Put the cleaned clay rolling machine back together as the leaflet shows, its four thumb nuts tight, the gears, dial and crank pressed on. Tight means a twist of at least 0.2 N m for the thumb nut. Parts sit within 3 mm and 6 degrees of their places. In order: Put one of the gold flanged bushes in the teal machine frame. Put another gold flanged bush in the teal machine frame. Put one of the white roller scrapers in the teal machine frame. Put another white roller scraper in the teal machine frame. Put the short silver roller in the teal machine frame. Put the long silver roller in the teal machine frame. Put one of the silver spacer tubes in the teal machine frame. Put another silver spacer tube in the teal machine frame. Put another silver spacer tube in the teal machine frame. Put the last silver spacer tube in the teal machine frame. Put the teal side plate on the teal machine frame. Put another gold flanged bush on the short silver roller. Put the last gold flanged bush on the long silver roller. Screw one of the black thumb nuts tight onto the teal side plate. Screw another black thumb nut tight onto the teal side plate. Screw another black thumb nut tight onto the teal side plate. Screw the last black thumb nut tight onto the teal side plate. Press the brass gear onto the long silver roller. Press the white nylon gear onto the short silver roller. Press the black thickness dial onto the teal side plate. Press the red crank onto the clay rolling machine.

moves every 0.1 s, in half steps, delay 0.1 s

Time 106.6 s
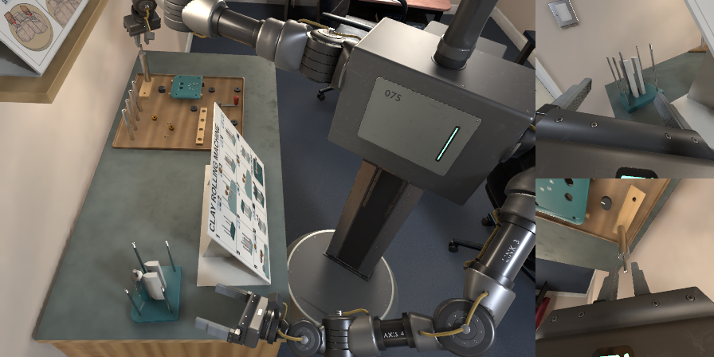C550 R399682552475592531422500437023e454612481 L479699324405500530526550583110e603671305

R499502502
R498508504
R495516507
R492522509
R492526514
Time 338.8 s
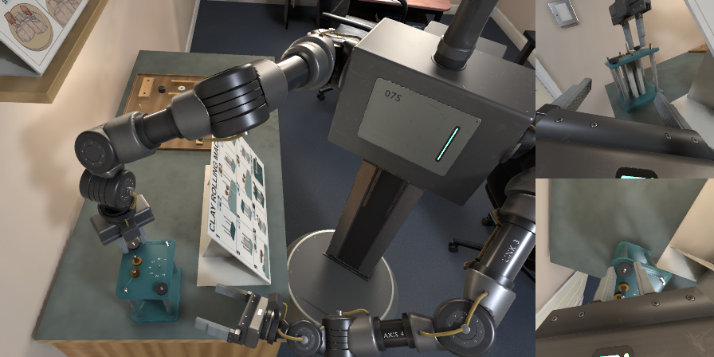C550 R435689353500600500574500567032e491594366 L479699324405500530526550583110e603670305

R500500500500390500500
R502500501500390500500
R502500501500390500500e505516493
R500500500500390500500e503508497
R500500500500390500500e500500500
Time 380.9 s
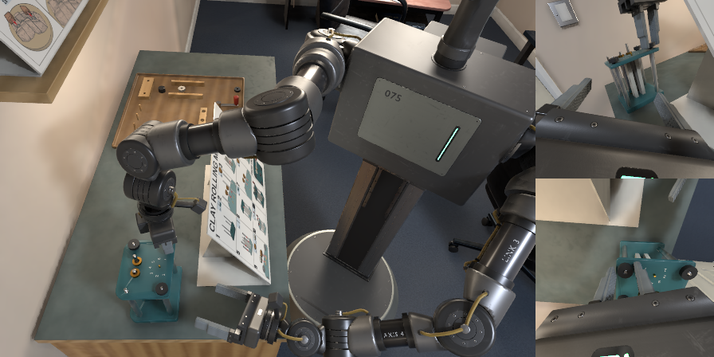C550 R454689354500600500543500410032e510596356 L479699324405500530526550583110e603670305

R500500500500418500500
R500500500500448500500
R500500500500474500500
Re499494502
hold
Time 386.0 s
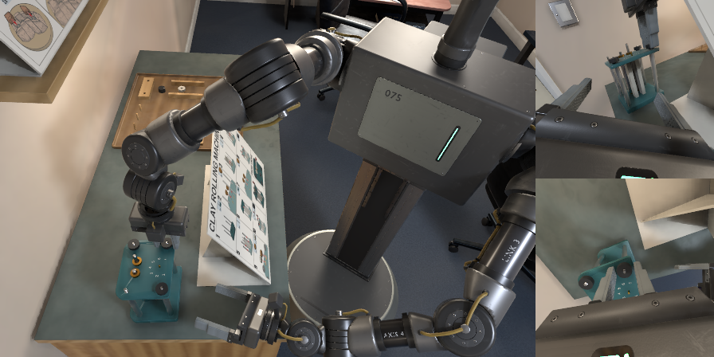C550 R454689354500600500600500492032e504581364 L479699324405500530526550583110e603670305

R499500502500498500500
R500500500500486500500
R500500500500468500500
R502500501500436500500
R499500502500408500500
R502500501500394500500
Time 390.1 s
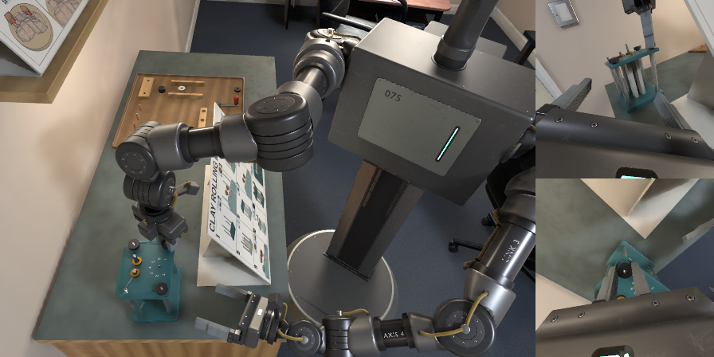C550 R454690354500600500582500443024e511599355 L479699324405500530526550583110e603670305

hold
R500498500500502500500
R500500500500514500500
R500500500500534500500
R500500500500566500500e498484505
R500500500500592500500
R500500500500606500500
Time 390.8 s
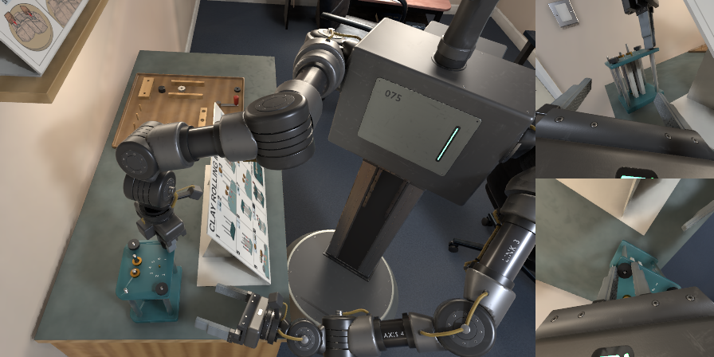C550 R454690354500600500566500425024e511597356 L479699324405500531526550583110e603670305

R500500500500610500500e494476508
R500500500500612500500
R500500500500612500500
R500500500500610500500
R500500500500608500500e491476511
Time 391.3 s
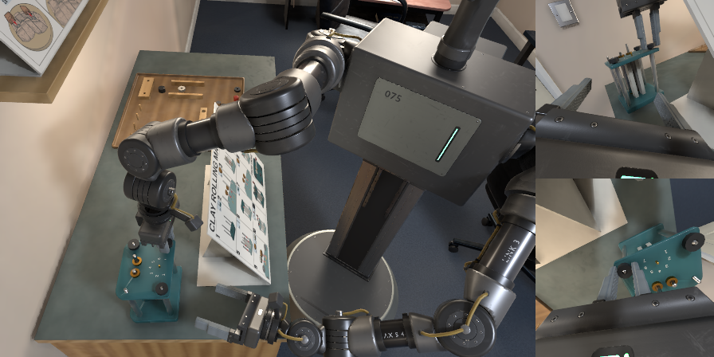C550 R454690354500600500475500403024e509592358 L479699324405500530526550583110e603670305

R500500500500610500500
R500500500500612500500
R500500500500610500500e488476512
R500500500500610500500
R500500500498610499500
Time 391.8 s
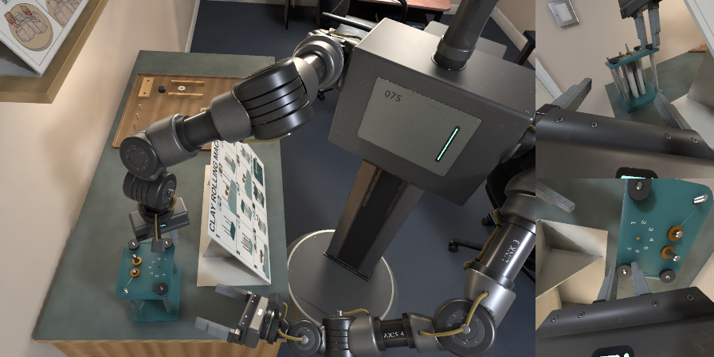C550 R454690354500600500406500466024e507586361 L479699324405500530526550583110e603670305

R500500500498610499500e495490507
R499500502500612500500
R499500502500610500500e503500499
R499500502500610500500
R499500502500610500500e503504497
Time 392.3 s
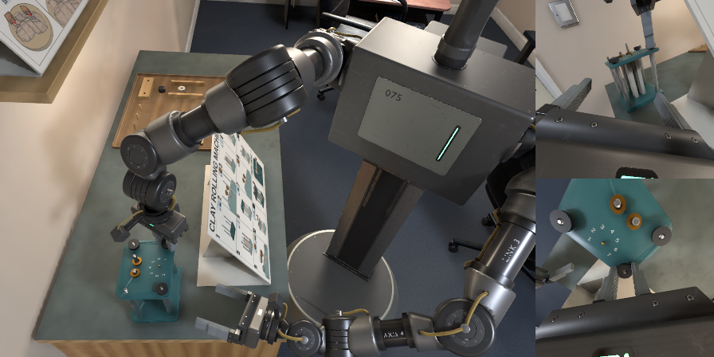C550 R454690354500600500419500559024e505583363 L479699324405500530526550583110e602670305

R500500500500610500500
R502500501500612500500e503502499
R502500501500610500500
R502498501500608500500e503504497
R502500501500610500500
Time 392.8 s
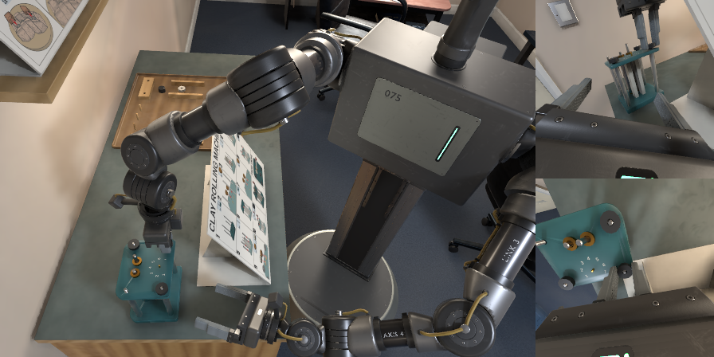C550 R454690354500600500505500600024e505583363 L479699324405500531526550583110e603670305

R502500501500612500500e501504498
R502500501500612500500
R502500501500610500500e501504498
R502500501498610499500
R502498501498606499500
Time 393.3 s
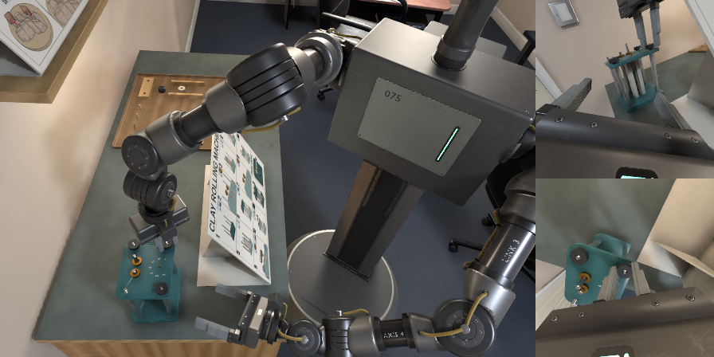C550 R454690354500600500586500552024e505583363 L479699324405500531526550583110e603670305

R500498500500580500500
R500498500500552500500
R500498500500526500500
hold
hold
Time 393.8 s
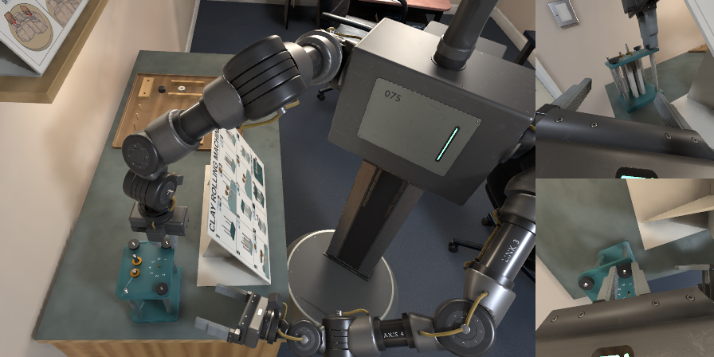C550 R454690354500600500600500492024e503581365 L479699324405500530526550583110e603670305

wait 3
R500496500
hold
hold
R500496500500500500514
R500496500500500500508
hold
hold
R502500501500492500500
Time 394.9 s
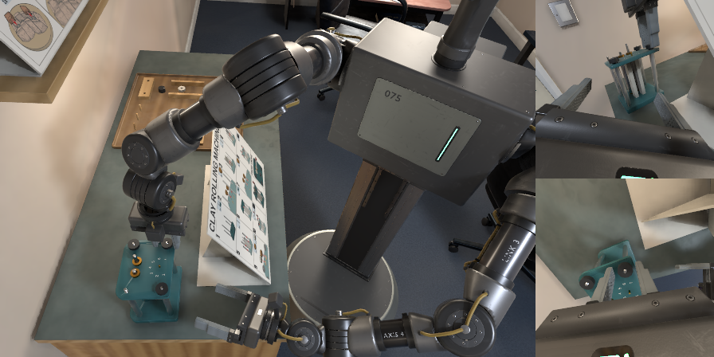C550 R454689354500600500600500492038e503581365 L479699324405500530526550583110e603670305

R502502501500478500500
R500502500500452500500
R499500502500422500500
R500500500500400500500
R500500500500392500500
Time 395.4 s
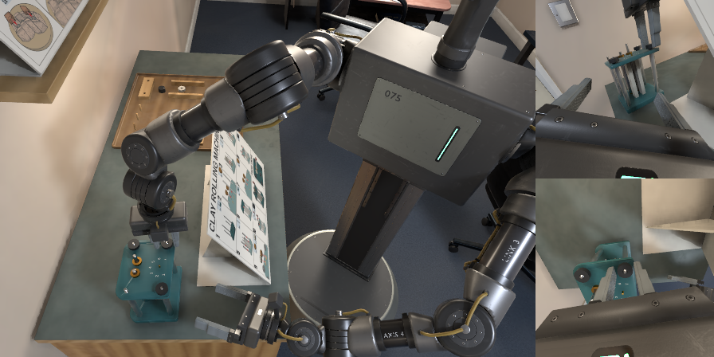C550 R454689354500600500597500525032e505583363 L479699324405500530526550583110e603670305

R500500500500390500500
R500498500500390500500
R502500501500390500500
R502500501500390500500
R500500500500390500500
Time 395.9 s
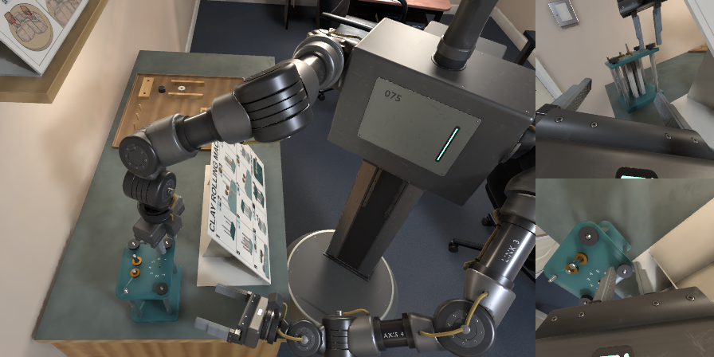C550 R454689354500600500534500594032e508588360 L479699324405500530526550583110e603670305

R500500500500390500500
R500500500500392500500
R500500500500390500500e506518492
R500500500500388500500
R500500500500390500500
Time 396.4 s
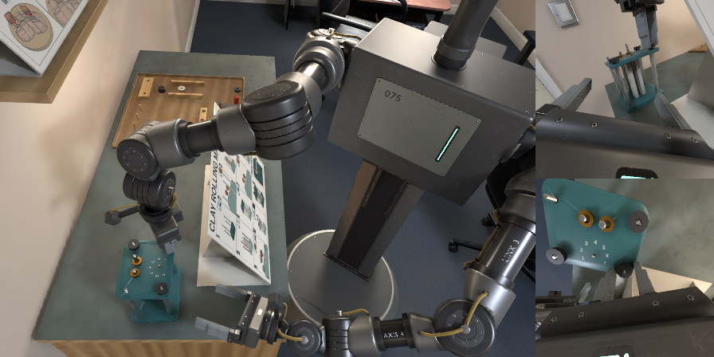C550 R454689354500600500441500581032e510594357 L479699324405500530526550583110e603670305

R501502503500392500500e503506499
R499500502500392500500
R500498500500390500500e500496500
R500498500500390500500e500494500
R500498500500390500500
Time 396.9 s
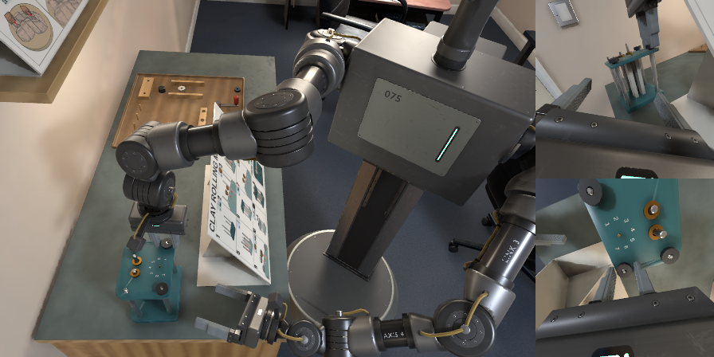C550 R454690354500600500400500495032e511597356 L479699324405500530526550583110e603670305

R499500502500390500500e499498502
R500500500500390500500
R500500500500390500500e498492504
R502500501500390500500
R502498501500390500500e501502498
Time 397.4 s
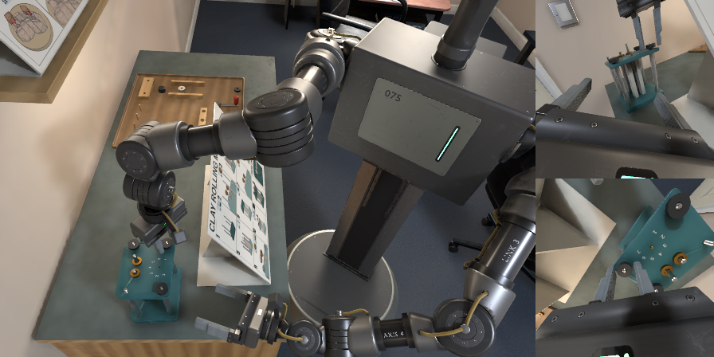C550 R454690354500600500448500414032e510597356 L479699324405500531526550583110e603670305

R502500501500390500500e500498500
R501500498500390500500
R500500500500390500500e499498502
R500500500502388501500e500496500
R500500500500406500500
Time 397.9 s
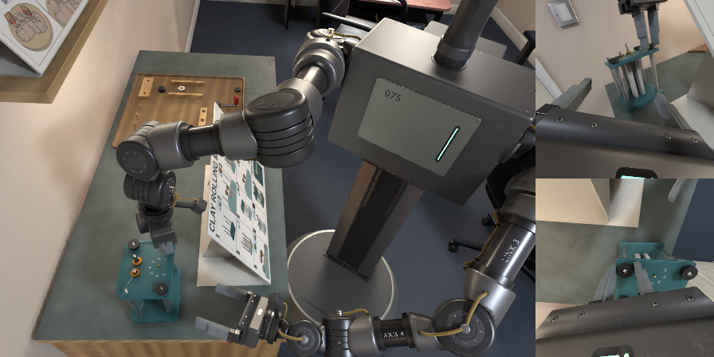C550 R454689354500600500543500410032e511597356 L479699324405500531526550583110e603670305

R500500500500432500500
R500500500500462500500
hold
hold
R500500500500500500500
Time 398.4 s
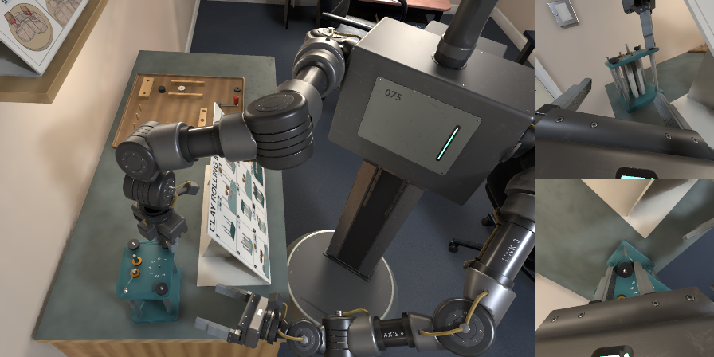C550 R454689354500600500582500443032e511598356 L479699324405500530526550583110e602670305

R502500501500500500468
hold
R500498500
hold
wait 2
R500498500500506500500
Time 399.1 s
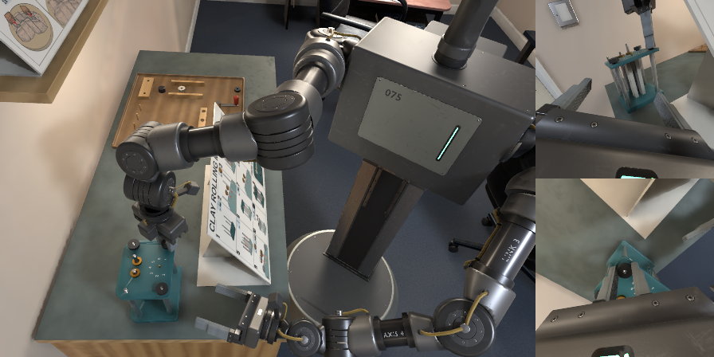C550 R454690354500600500582500443024e511598356 L479699324405500530526550583110e602670305

R500500500500518500500
R500500500500538500500
R500500500500562500500e498484505
R500500500500580500500
R500500500500586500500
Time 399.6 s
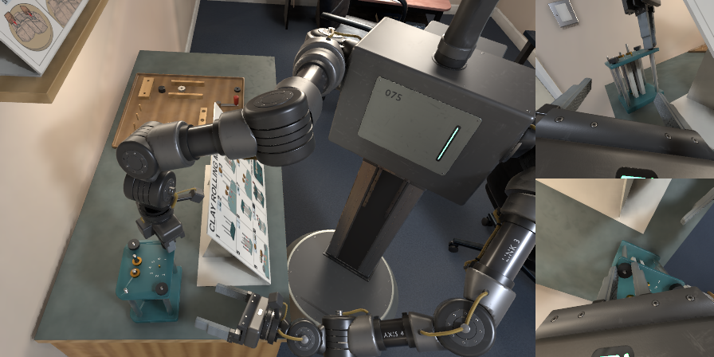C550 R454690354500600500559500419024e510597356 L479699324405500530526550583110e602670305

R500500500500586500500
R500498500500588500500e494480508
R500498500500586500500
R500498500500588500500
R499498502500588500500
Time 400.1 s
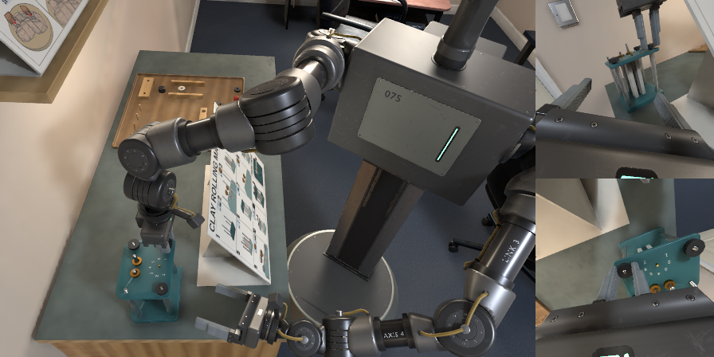C550 R454690354500600500485500401024e509592358 L479699324405500531526550583110e603670305

R499498502500586500500e492478509
R499498502500586500500
R499498502500588500500
R499498502500588500500
R499498502500588500500e491480511
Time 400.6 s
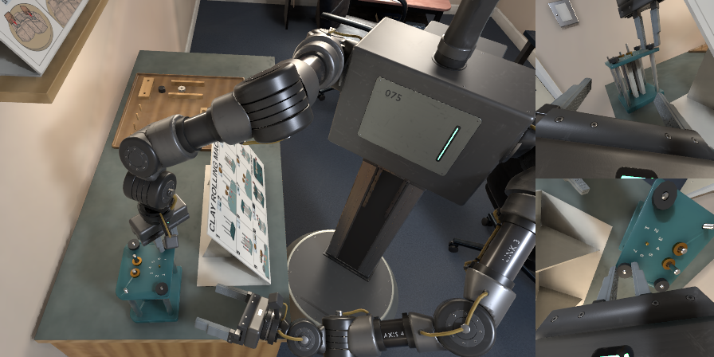C550 R454690354500600500420500440024e507588360 L479699324405500530526550583110e603670305

R499498502500586500500
R499498502500586500500
R499498502500586500500
R499498502500588500500e498494504
R499498502500588500500
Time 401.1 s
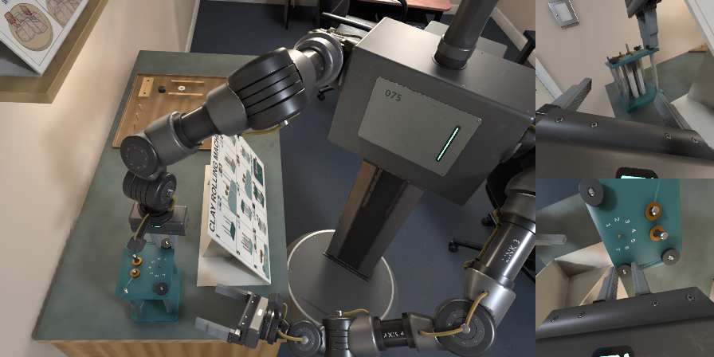C550 R454690354500600500401500513024e505584362 L479699324405500530526550583110e603670305

R499498502500588500500e503502499
R499498502500576500500
R501498503500554500500
R501498503500530500500
R501498503500512500500
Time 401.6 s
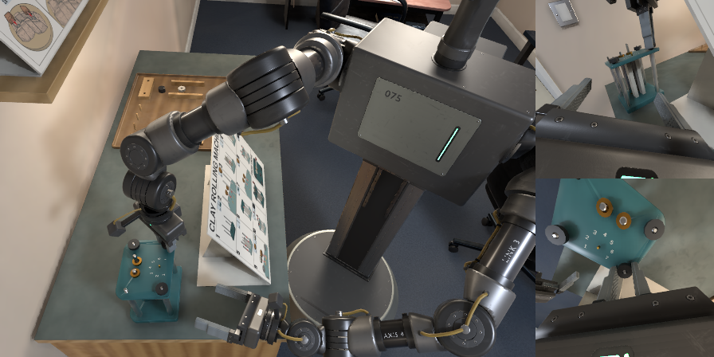C550 R454690354500600500427500568024e505583363 L479699324405500530526550583110e603670305

R501498503500504500500
hold
hold
R501498503500516500500
R501498503500532500500
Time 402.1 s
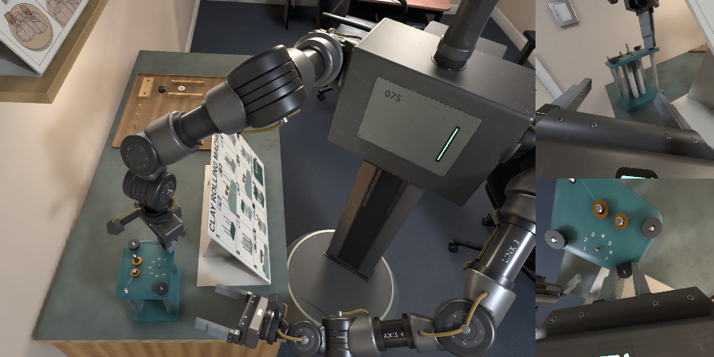C550 R454690354500600500430500571024e505583363 L479699324405500530526550583110e603670305

R501498503500540500500e504504495
R501498503500542500500
R502498501500542500500
R502498501500538500500
R501498503500524500500
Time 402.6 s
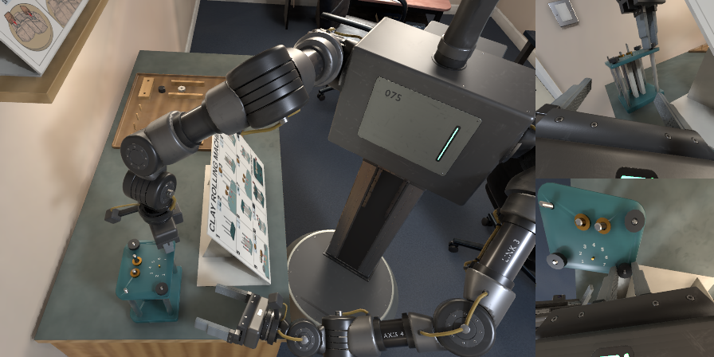C550 R454690354500600500458500591024e505583363 L479699324405500530526550583110e602670305

hold
hold
hold
R502498501500518500500
R502498501500532500500e503506497
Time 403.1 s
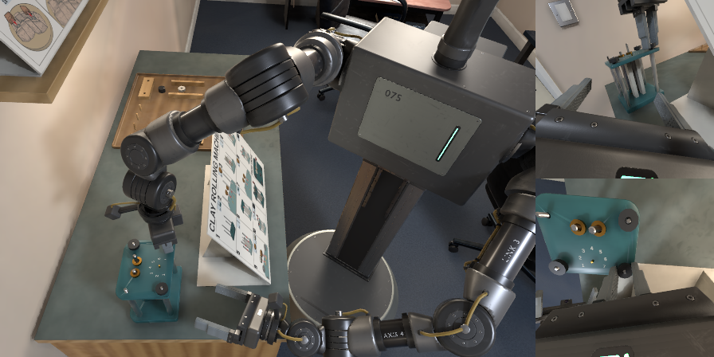C550 R454690354500600500466500594024e504583363 L479699324405500530526550583110e602670305

R502498501500540500500e508510492
R502498501500542500500
R502498501500542500500
R502498501500540500500
R502498501500526500500
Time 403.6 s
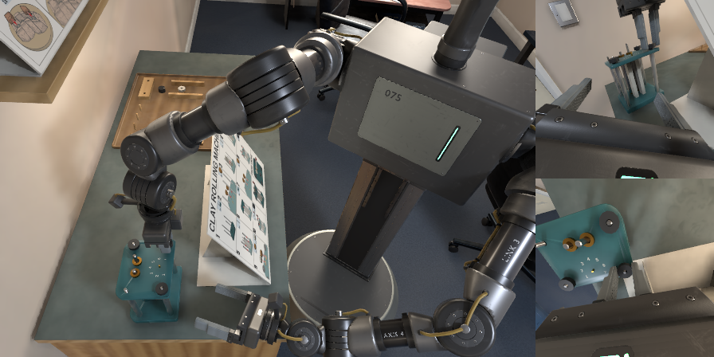C550 R454690354500600500500500600024e505583363 L479699324405500531526550583110e602670305

hold
hold
hold
hold
R502498501500516500500
R502498501500532500500e504508495
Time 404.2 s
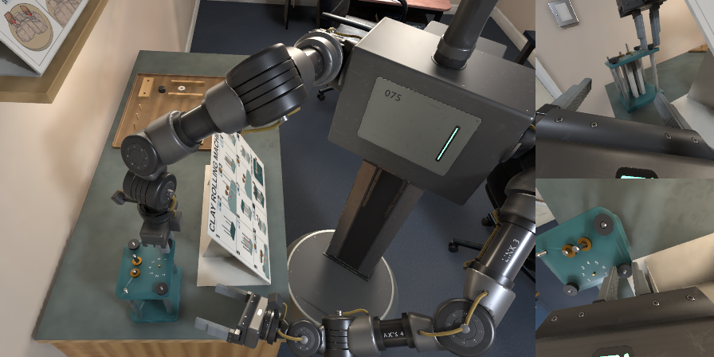C550 R454690354500600500508500600024e505583363 L479699324405500530526550583110e602670305

R502498501500542500500
R502498501500544500500
R500498500500544500500
R499498502500540500500
R499498502500526500500
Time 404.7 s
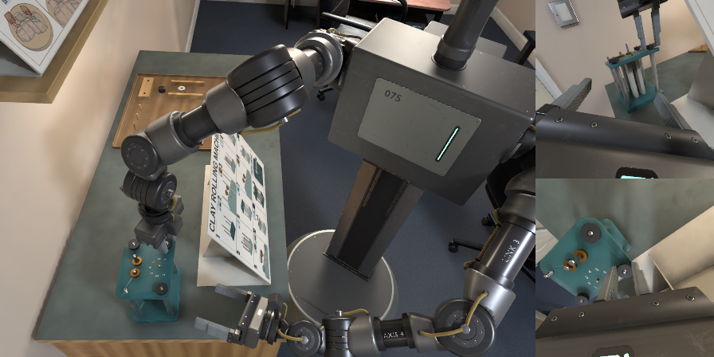C550 R454690354500600500539500592024e505583363 L479699324405500531526550583110e603670305

hold
hold
hold
hold
R499498502500518500500e508510492
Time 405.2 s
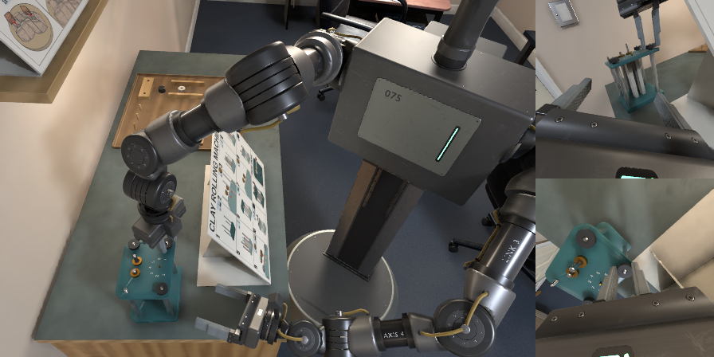C550 R454690354500600500549500587024e504582363 L479699324405500530526550583110e603670305

R499498502500534500500
R502498501500542500500
R502498501500542500500
R502498501500542500500
R502498501500538500500e503502499
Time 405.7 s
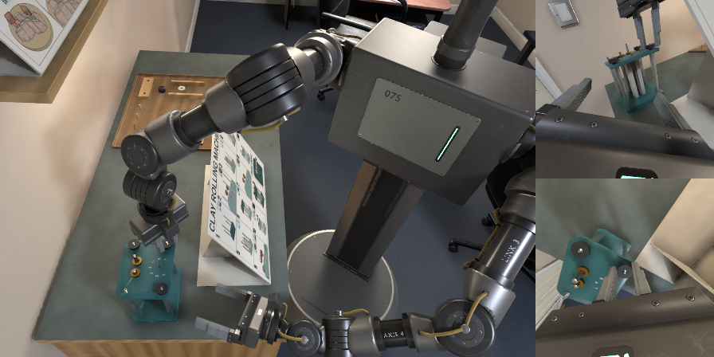C550 R454690354500600500572500569025e505583363 L479699324405500531526550583110e603670305

R502498501500524500500
hold
R500498500500502500500
hold
R500498500500504500500
R500498500500516500500
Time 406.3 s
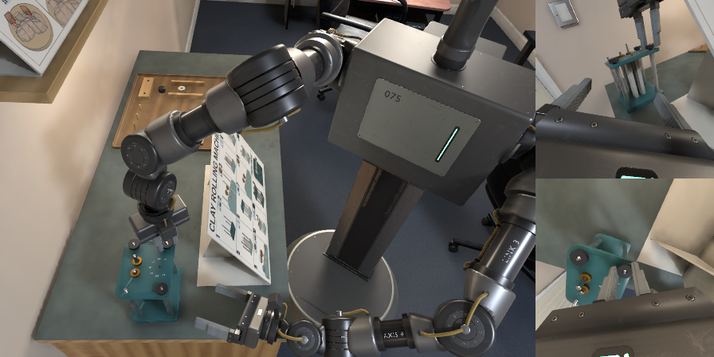C550 R454690354500600500581500558024e505583363 L479699324405500531526550583110e603670305

R500498500500532500500
R500498500500540500500e504504495
R500498500500542500500
R501500498500542500500
R501500498500540500500
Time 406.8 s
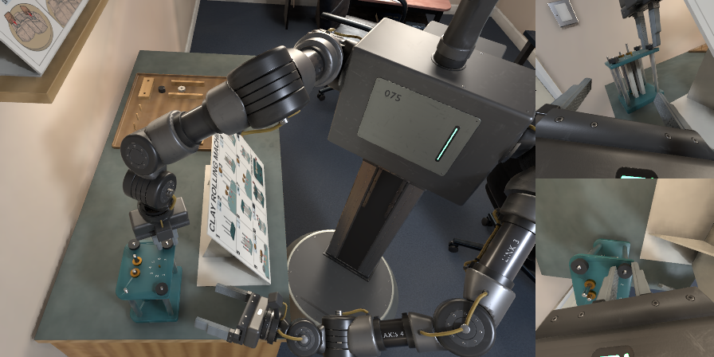C550 R454690354500600500593500536025e505583363 L479699324405500530526550583110e603670305

R500500500499526502500
hold
R500500500500502500500
hold
hold
hold
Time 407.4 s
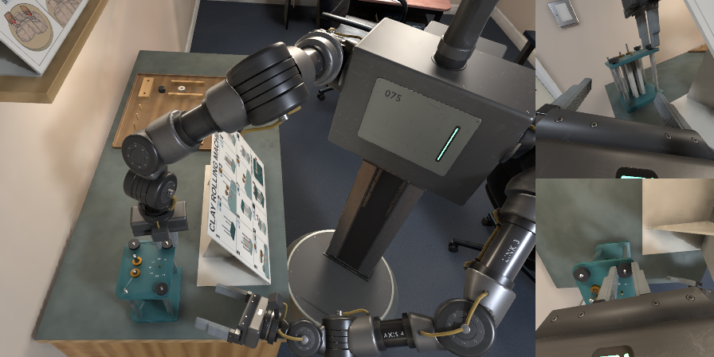C550 R454690354500600500598500518024e505582363 L479699324405500530526550583110e603670305

hold
hold
R500502500
hold
hold
R500502500500500500514
R500502500500500500508
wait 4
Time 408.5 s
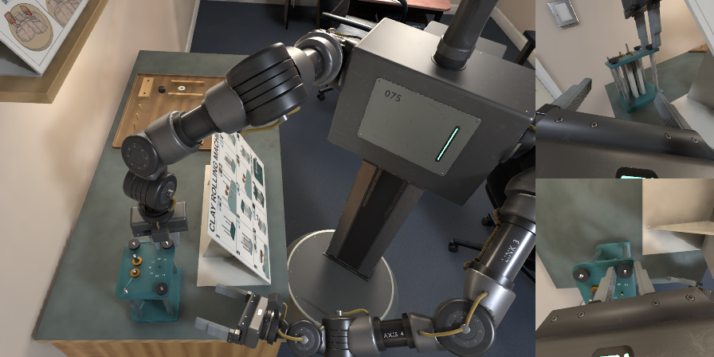C550 R454690354500600500598500518032e505583363 L479699324405500531526550583110e603670305

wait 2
R500490500
R500480500
R500462500
R499450506
R497448531500492500500
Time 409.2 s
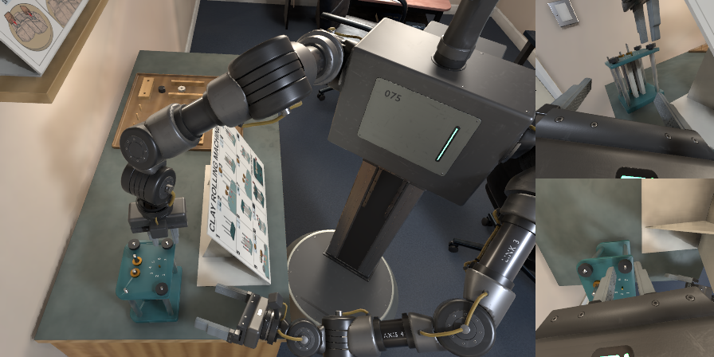C550 R454685354500600500598500518032e505580364 L479699324405500530526550583110e603670305

R494460563500484500505
R491480586500478500500
R490498598500476500500
R488506602500474500500
R489506600501474498500
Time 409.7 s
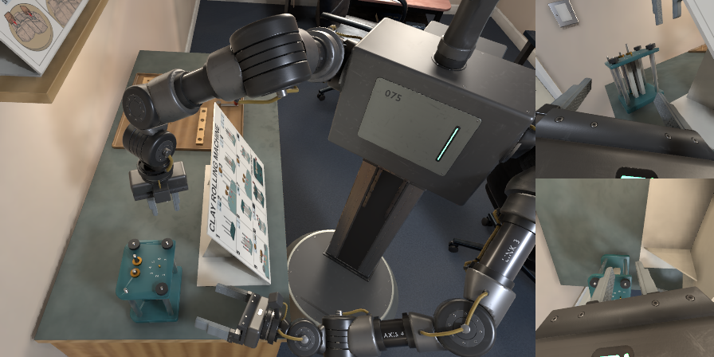C550 R452678373500600500594501534037e505574367 L479699324405500531526550583110e603670305

R491506599501476498500
R491506599502476501500
R493506600502474501500
R493504600500474500500
R493506600500474500500
